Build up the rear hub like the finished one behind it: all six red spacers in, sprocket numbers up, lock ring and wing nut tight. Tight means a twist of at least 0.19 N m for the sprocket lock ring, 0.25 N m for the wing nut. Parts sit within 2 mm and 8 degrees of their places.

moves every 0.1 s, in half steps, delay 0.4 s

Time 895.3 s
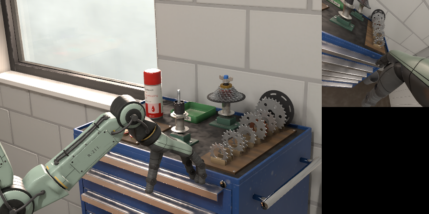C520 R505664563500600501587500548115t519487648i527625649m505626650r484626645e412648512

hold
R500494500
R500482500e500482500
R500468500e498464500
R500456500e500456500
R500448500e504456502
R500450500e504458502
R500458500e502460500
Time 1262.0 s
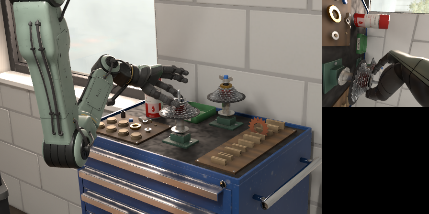C520 R510632644583554489520490597089t518510649i526576649m505661640r480661628e442627540

hold
hold
hold
R502500502
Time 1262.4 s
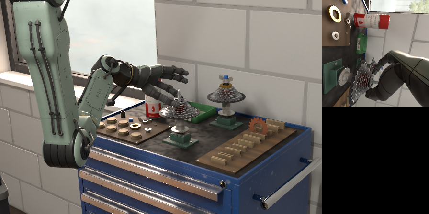C520 R510632644583554489520489597089t518510649i526576649m505661640r480661628e442627540

hold
hold
hold
hold
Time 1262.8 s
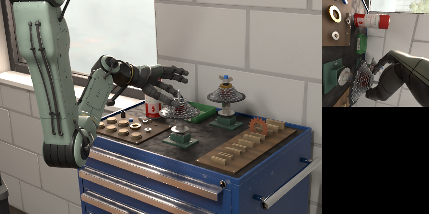C520 R510632644583554489520490597089t518510649i526576649m505661640r480661628e442627540

Rt500499500i499508499
Rt499500500
Rt500501500i498507499
Rt500501500i500510500
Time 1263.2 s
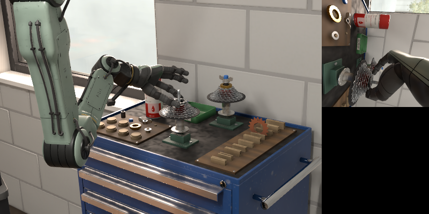C520 R510632644583554488520490597089t518510649i526575649m505661640r480661628e442627540

hold
Ri501505501
hold
hold
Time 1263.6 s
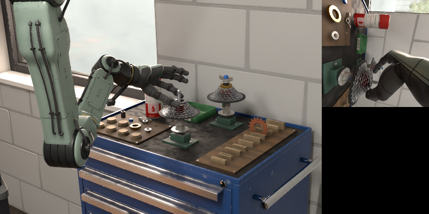C520 R510632644583554488520490597094t518509649i525584647m505661640r480661628e442627540

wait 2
Rt502490500i502521502m500452510r504460516
Rt502487500m500457509r504454517
Rt501491500i501516500m500467504
Rt500498500i500505499r501488502
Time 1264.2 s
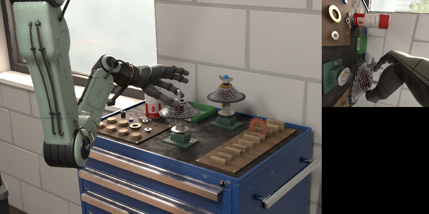C520 R510632644583554489520490597098t518509649i526591648m505661640r480661628e442627540

hold
Rt500501500
Rr500499500
hold
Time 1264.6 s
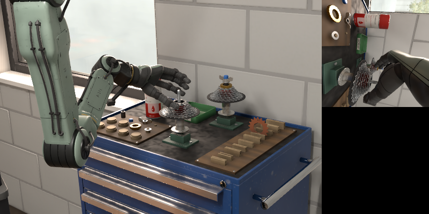C520 R510632644583554489520490597098t520497649i527611650m505617650r484617645e442627540

hold
R496490500
R492480501
R486470502500500502500
R476464503500498504500
R462466504499496510500
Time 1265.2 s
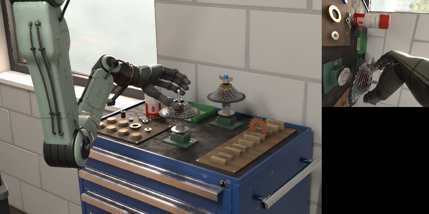C520 R510632644583554488520490597095t520499649i527613650m505614650r484614645e442627541

R453474508498494516500
R447484512499492522500
R449494514497492527500
R458502519497492529500
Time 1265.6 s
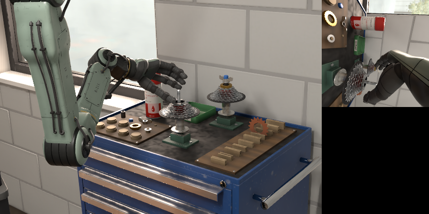C520 R507626644583555489519490598095t520499649i527613650m505614650r484614645e442627542

R469510524498490530500
R475514527498490532500
R477516529498490532500
R477516529498490532500
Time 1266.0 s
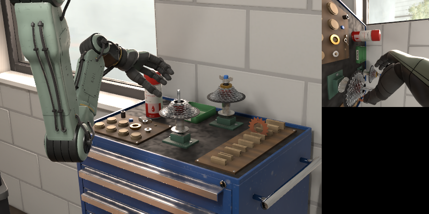C520 R495623647573567493515493599095t520499649i527613650m505614650r484614645e442626547

R477516527498490532500
R477516525500488532500
R479518525500488532500
R479522525498490532500
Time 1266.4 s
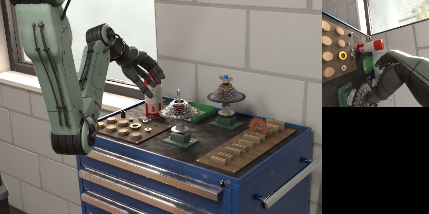C520 R488626653556583497508498600095t520499649i527613650m505614650r484614645e444624554

R479526527498490532500
R479536525499490528500
R480544522501492526500
R484550518501494522500
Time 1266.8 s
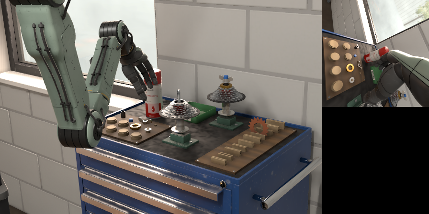C520 R482631659534594500500500600095t520499649i527613650m505614650r484614645e448622560

R487554514500494516500
R493550511499496512500
R495542509501498512500
R495530507501498510500
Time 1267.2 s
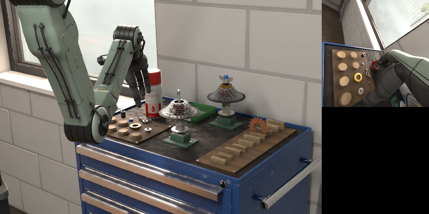C520 R476638665513599501492500600095t520499649i527613650m505614650r484614645e451621563

R496522504501498506500
R498512502
hold
hold
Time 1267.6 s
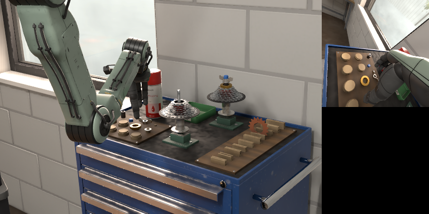C520 R474649668502600500489500599095t520499649i527613650m505614650r484614645e452621563

hold
Ri500501500m500498500
Rt500497500i498504500m500483497r500491500
Rt500493500i496508500m501454478r500461489
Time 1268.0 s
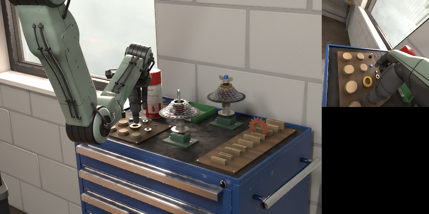C520 R473652668499600501488499599095t520499649i527613650m505614650r484614645e452621562

Rt500490499i494509499m502447456r501440462
Rt500492499i495507499m502465451r502451443
Rm502486469r502480453
Rr501496475
Rm500499493r501500491
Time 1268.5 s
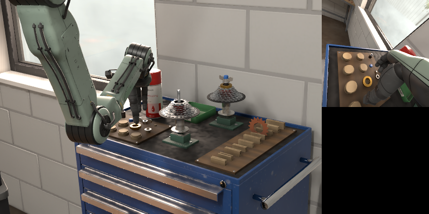C520 R473652668499600501488499599090t519495649i525618650m506589643r484597643e452621562

Rm500500495r500499496
hold
hold
hold
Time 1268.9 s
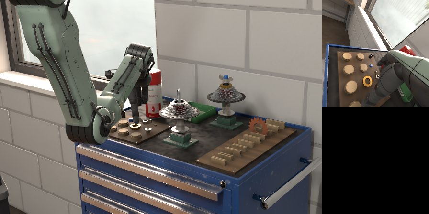C520 R473652668499600501488499599081t520487648i520623649m508552594r486549582e452621562

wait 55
Rt500507501i499497501
R500502500t500510501i499494501
R500504500t500512501i500491501
R498508498t500510500i500491500
R498510498t500510500
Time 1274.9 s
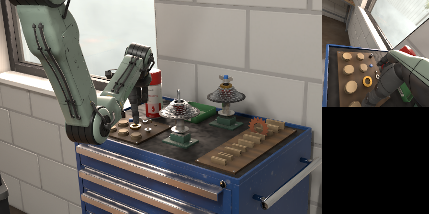C520 R473652668499600501488499599079t520489648i520622649m508553590r486548580e452621562

R500512500t500510500
R500512500t500511500i500497499
R500512500t500511500i500493500
R500510500t500508500i500491500
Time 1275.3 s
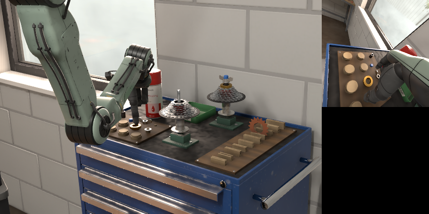C520 R473654668499600501488499599058t520504649i519609651m508553590r486548580e452621562

R500510500t500502500i500490500
R498512500t500502500i500491500
R498512500t500503500i500497500m500500499
R498512498t501518497i502486498m500500497r500501497
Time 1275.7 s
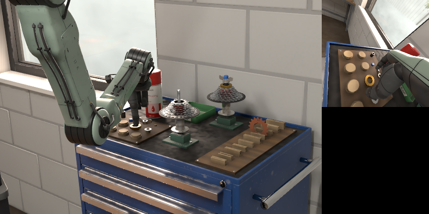C520 R473656668499600501488499599043t520516649i519604650m508553590r486548580e452621561

R498510498t500501500i500498500m500499500r501500500
R498510500m500500501r500500501
R500510500t499491501
R500510500
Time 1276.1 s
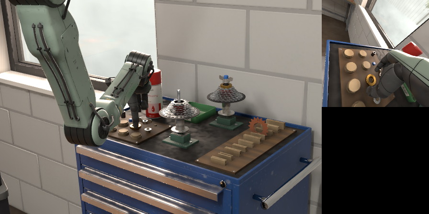C520 R472659669499600501488499599035t520520649i520594650m508553589r486548580e452622561

R500508500
R500506500
hold
hold
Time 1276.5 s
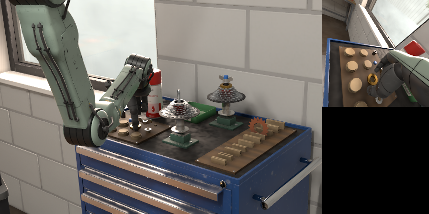C520 R472661668499600501488499599034t519520649i520593650m508553590r486548580e451622560

R500500500t500502500i500498499
Rt500505500i500494499
Rt500508500i500492500
Rt500510500i500491500
Rt500503500i500498500
Rt501506499i501494499m500500497r500500497
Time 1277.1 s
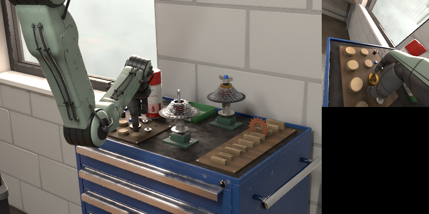C520 R472662669499600501488499599034t519519649i520592650m508553590r486548580e451622560

Rt501510498i501490498m500499496r500500496
Ri501490498m500500496
Rt500511498i501489498m500500496r500500497
Rm500500496r500500497
